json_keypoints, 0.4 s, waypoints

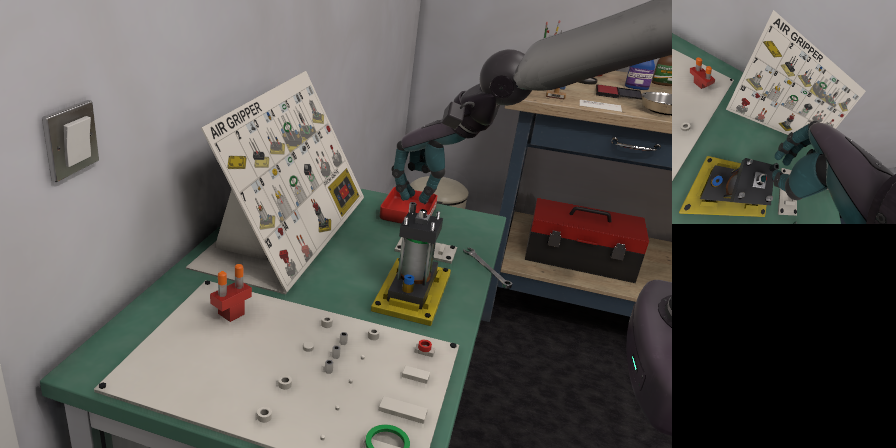R 511 -60 169, -1 0 -100, 96 -29 -1, 13, tips 15 32 124, 24 61 126, 6 61 125, -10 40 66, -21 39 60. Base. Camera 344 881 588, 27 -85 -46, -94 -33 6
{"arm": {"points": [512.4, -59.7, 288.7, 494.9, -55.0, 168.9, 526.9, -64.7, 168.5], "thumb": [15.2, 32.4, 123.8], "index": [23.6, 61.1, 125.7], "middle": [6.3, 60.7, 124.8], "ring": [-9.9, 40.5, 66.3], "little": [-21.2, 38.8, 59.7]}, "base": [0.0, 0.0, 0.000]}

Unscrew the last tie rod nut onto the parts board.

{"arm": {"points": [514.2, -60.1, 290.0, 503.9, -46.4, 170.0, 522.8, -73.8, 169.9], "thumb": [15.2, 32.3, 123.9], "index": [23.6, 61.0, 125.8], "middle": [6.3, 60.8, 124.8], "ring": [-10.0, 40.6, 65.5], "little": [-20.9, 38.7, 59.8]}}
